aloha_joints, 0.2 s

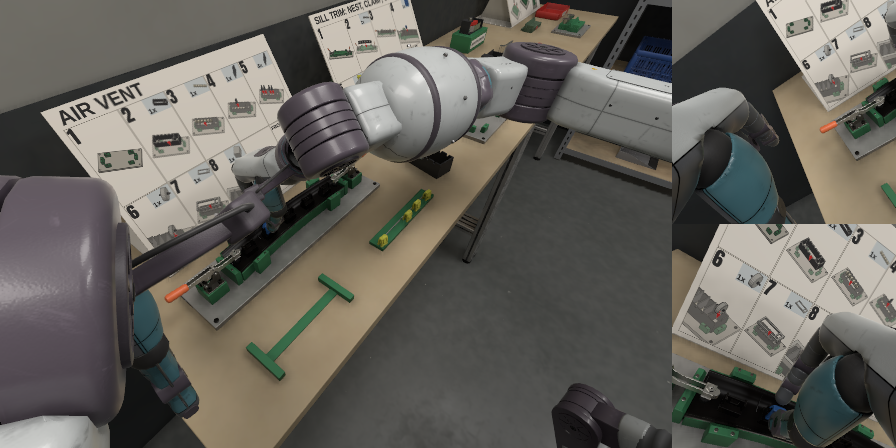R joints 126 -1 -83 89 48 -93 84, 747 298 79, 7 1 -100, 100 3 7, 1, tips 21 42 153, 24 72 155, 9 56 79. L joints 14 82 51 121 77 -88 34, 581 531 184, 0 0 -100, -99 -17 0, 83, tips 21 14 152, 22 -126 154, 9 -54 93. Torso joints 280. Camera 352 483 493, 52 -46 -72, -66 -75 0
[0.236, 1.437, 0.893, 2.120, 1.344, -1.527, 0.587, 0.70, 0.021, 0.014, 0.152, 0.022, -0.126, 0.154, 0.009, -0.054, 0.093, 2.192, -0.018, -1.444, 1.546, 0.838, -1.632, 1.461, 0.01, 0.021, 0.042, 0.153, 0.024, 0.072, 0.155, 0.009, 0.056, 0.079, 0.280]

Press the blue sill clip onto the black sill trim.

[0.235, 1.439, 0.891, 2.122, 1.343, -1.526, 0.590, 0.70, 0.021, 0.013, 0.152, 0.021, -0.129, 0.153, 0.009, -0.054, 0.093, 2.207, 0.028, -1.436, 1.616, 0.862, -1.654, 1.475, 0.06, 0.021, 0.038, 0.153, 0.023, 0.078, 0.155, 0.009, 0.055, 0.082, 0.281]
